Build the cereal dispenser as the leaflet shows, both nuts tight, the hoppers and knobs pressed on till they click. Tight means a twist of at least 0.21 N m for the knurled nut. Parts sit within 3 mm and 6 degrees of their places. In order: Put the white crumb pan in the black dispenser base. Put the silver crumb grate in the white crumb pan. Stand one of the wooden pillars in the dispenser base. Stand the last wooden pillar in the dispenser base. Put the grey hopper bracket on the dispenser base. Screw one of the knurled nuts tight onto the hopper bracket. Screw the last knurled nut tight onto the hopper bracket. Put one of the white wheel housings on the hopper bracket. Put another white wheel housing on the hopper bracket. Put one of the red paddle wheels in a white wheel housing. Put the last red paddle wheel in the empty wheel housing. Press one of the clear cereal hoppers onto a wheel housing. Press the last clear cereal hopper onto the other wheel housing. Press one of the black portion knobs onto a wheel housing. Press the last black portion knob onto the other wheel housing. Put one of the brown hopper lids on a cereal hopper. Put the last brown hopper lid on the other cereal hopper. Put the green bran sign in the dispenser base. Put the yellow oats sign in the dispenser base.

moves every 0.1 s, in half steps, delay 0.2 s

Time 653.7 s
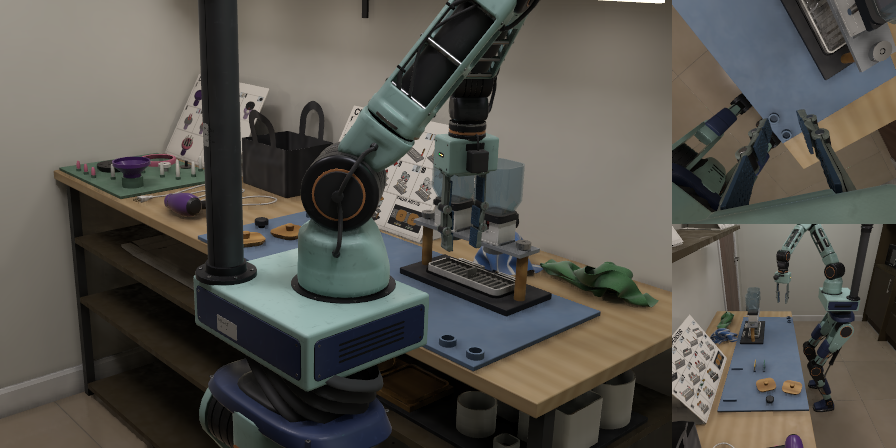C517 R558615609500600500594500535044e558499534

B500523500
B500525500
B499527501
B499529501
B500531500
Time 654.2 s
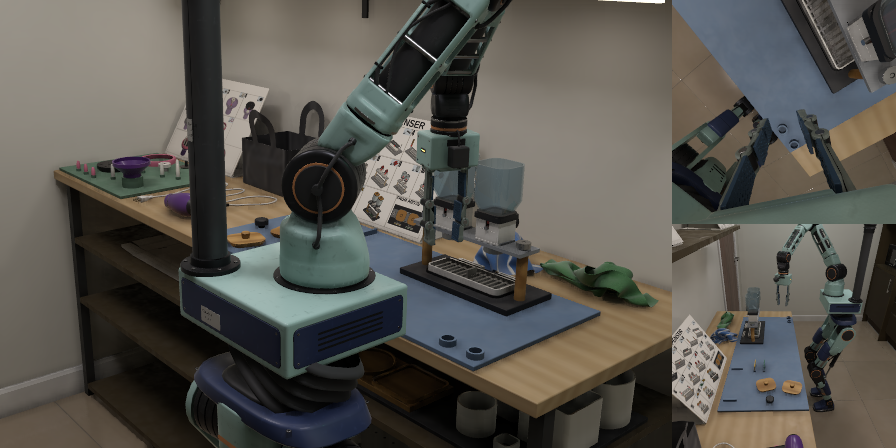C517 R551615617500600500594500535044e551499542

B500533500
B500535500
R499500498 B500536500
B500537500
B500537500
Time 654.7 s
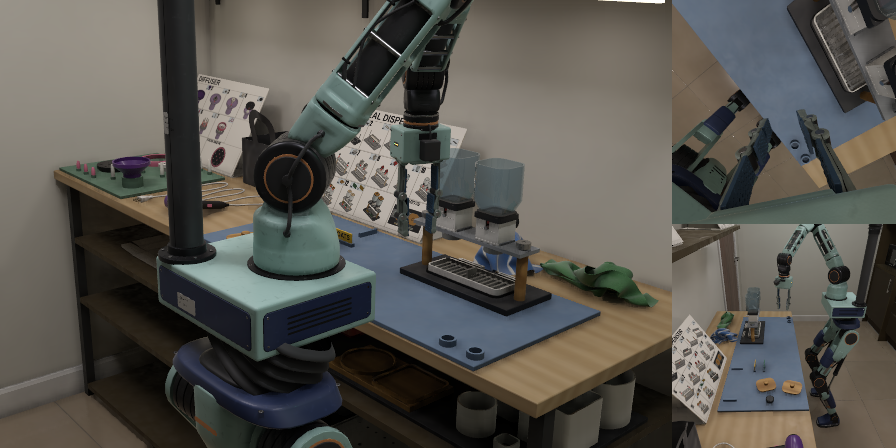C517 R539615630500600500594500535044e540499555

B500539500
B499540501
B499539501
B500539500
B500540500
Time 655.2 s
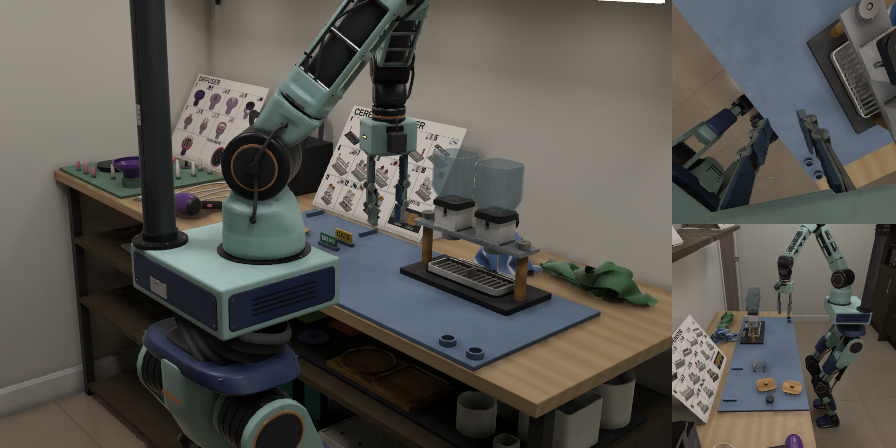C517 R526616646500600500594500535044e526499571

B500540500
B500539500
B500538500
B500538501
B499537501
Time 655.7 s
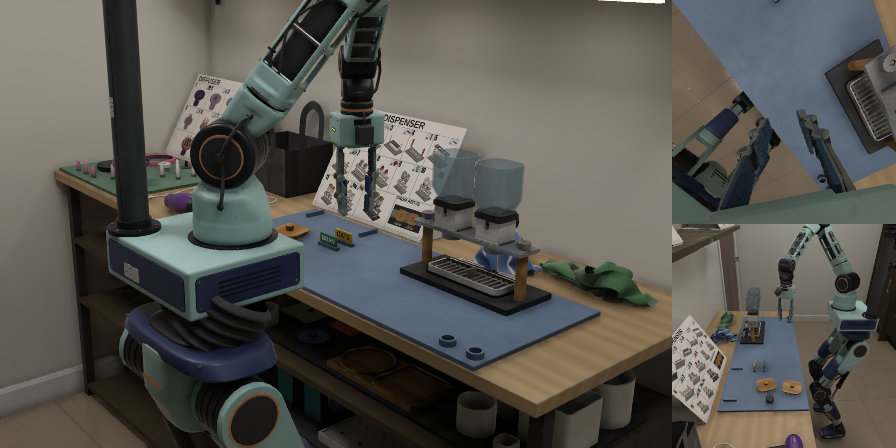C517 R512615663500600500594500535044e512499588

B499535500
B500534500
B500533500
B500531500
B500529500
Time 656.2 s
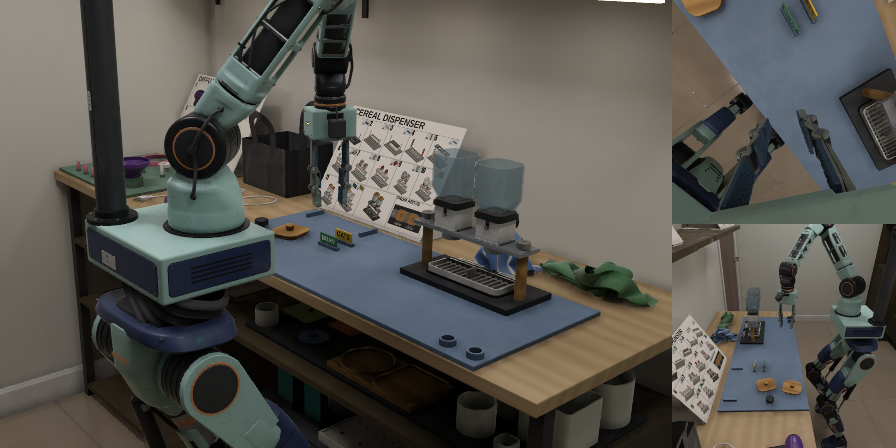C517 R498615677500600500594500535044e499499603

B500527500
B500525500
B500523500
B500521500
B500518500
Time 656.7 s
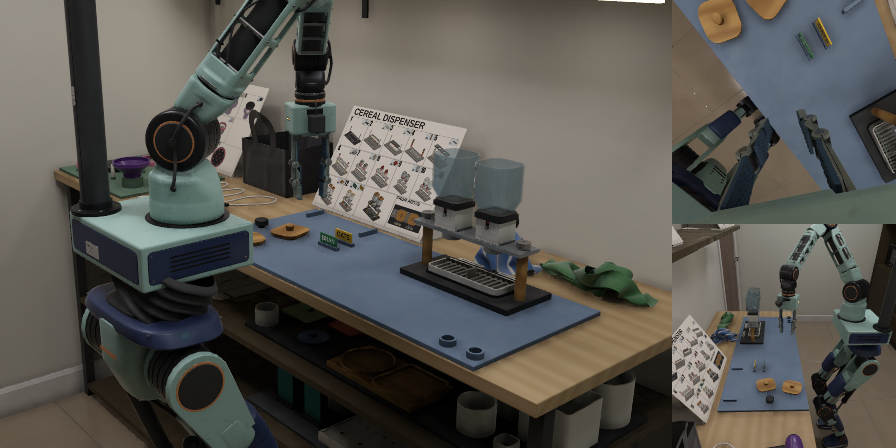C517 R488615689500600500594500535044e489499614

B500515500
B500512501
B499509501
B499507500
B500504499
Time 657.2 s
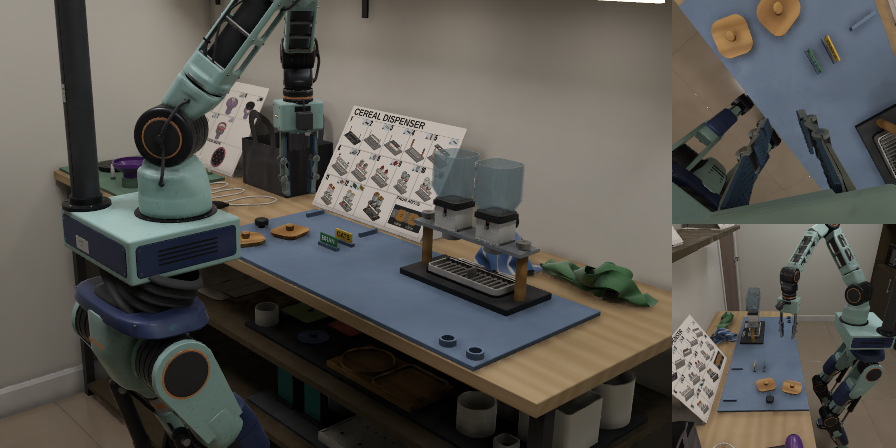C517 R482616696500600500594500535044e483499621

hold
hold
hold
hold
hold
